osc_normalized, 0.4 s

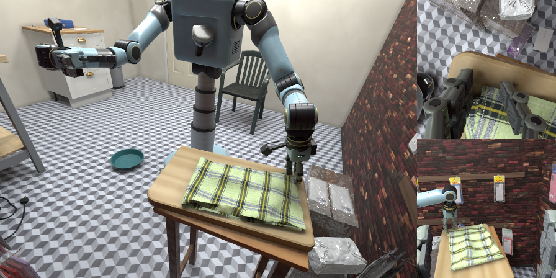R 654 20 1041, 0 100 9, 100 0 -1, 104. L 426 585 744, -19 20 -96, 89 44 -8, 30. Camera 996 544 1174, -75 -38 -54, -49 87 7

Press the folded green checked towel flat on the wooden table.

[0.000, 0.000, 0.000, 0.000, 0.000, 0.000, -1.00, 0.009, 0.005, -0.001, 0.001, -0.004, 0.014, 0.49]
